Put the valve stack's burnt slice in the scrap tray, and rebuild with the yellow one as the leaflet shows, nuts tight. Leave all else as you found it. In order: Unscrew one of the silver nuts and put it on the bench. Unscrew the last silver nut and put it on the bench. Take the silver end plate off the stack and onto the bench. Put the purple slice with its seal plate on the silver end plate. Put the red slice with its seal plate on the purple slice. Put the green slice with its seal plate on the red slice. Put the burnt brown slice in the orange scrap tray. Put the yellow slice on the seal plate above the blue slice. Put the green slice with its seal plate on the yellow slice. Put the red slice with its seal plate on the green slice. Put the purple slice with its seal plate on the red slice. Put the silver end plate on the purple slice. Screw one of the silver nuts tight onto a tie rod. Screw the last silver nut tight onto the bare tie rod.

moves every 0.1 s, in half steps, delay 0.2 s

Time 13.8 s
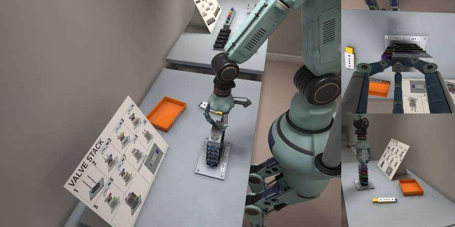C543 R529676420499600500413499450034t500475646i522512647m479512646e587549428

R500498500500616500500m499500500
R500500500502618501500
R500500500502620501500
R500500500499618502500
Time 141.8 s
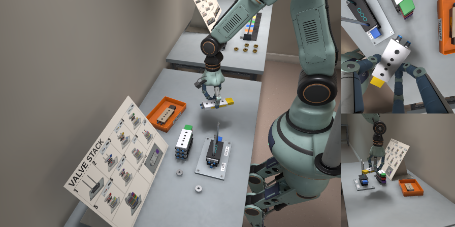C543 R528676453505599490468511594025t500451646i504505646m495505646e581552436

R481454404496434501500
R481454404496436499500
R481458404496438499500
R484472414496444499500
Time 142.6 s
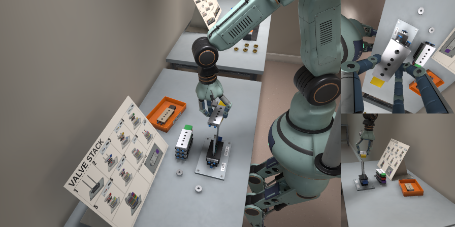C543 R521662416513599497408513536025t500451646i504505646m495505646e582551427

R499528497
R500514500
R500504500
hold
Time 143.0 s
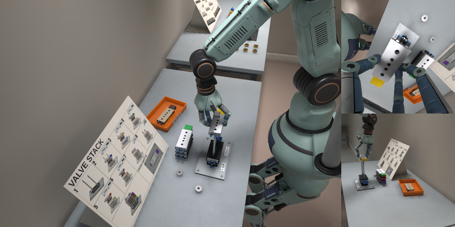C543 R520669414514599496406514530025t500451646i504505646m495505646e578553426

hold
hold
R500500500502500501500
R500504500
R501508498501498503500
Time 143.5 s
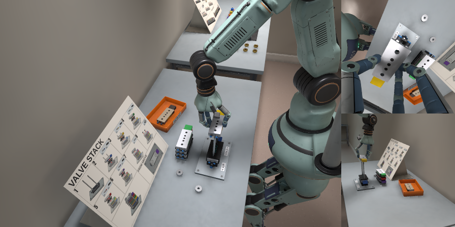C543 R520670414513599497406514531025t500451646i504505646m495505646e578553426

R500510500501498503500
R502510501502500501500
R502510501
R500510500
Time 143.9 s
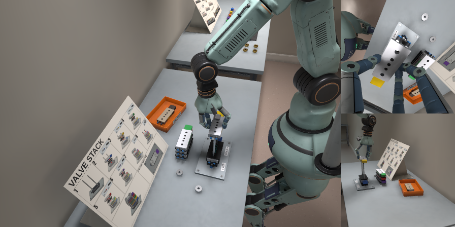C543 R520672414512599498405512530025t500451646i504505646m495505646e577553426

R500510500
R500510500
R500508500
R500508500
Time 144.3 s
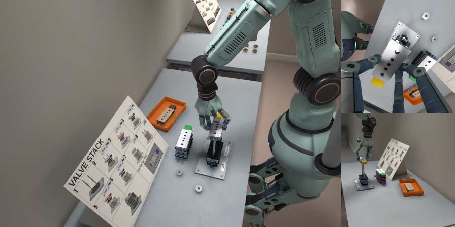C543 R520674414512599498405512530025t500451646i504505646m495505646e575554426

R500508500
R497510501
R497510501
R500506500
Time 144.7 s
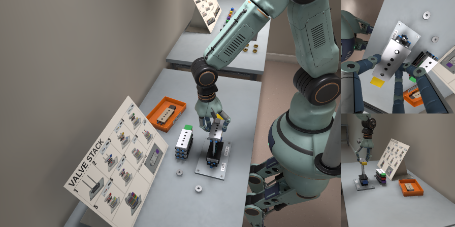C543 R520676414512599498405512530025t500451646i504505646m495504646e574554426

hold
hold
R500512500502500507500
R503524499503500510500
